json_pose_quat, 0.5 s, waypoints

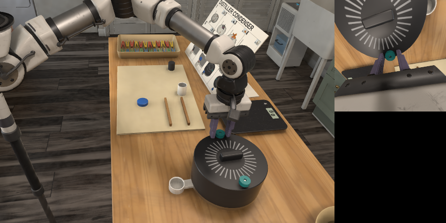R 802 -84 111, 0 0 -100, -100 -5 0, 35. Base. Camera 560 -615 632, 12 77 -63, 99 -12 5
{"arm": {"position": [0.802, -0.084, 0.111], "rotation": [0.001, 0.724, -0.690, 0.000], "gripper": 0.035}, "base": [0.000, 0.000, 0.000]}

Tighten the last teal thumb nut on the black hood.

{"arm": {"rotation": [0.001, 0.845, -0.535, -0.001], "gripper": 0.000}}
